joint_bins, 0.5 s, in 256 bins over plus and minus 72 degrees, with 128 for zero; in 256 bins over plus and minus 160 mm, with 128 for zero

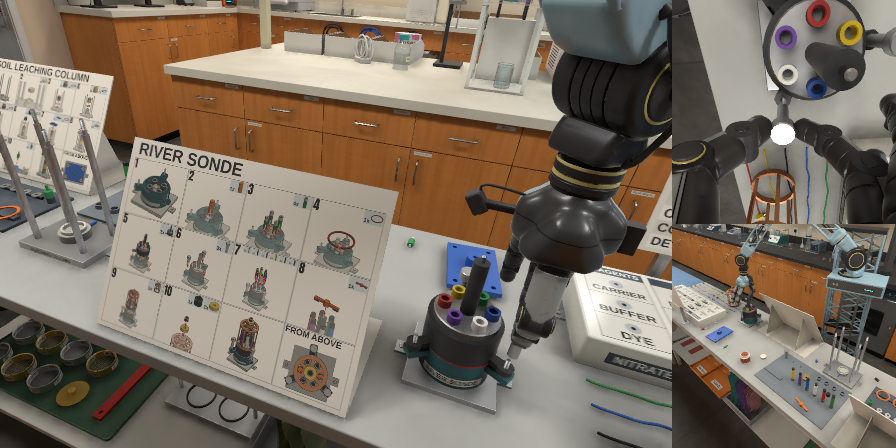R joints 61 45 -3 97 2 38 -43, 375 -625 151, -1 0 -100, 93 -36 0, 18, tips 0 -23 175, 30 95 176, 0 18 178, -30 96 176. Torso joints 604. Base. Camera 3 -413 480, 86 6 -51, 11 -99 6

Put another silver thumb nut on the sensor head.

128 128 128 128 128 127 128 5 128 128 128 128 128 128 128 128 128 128 128 128 128 128 128 128
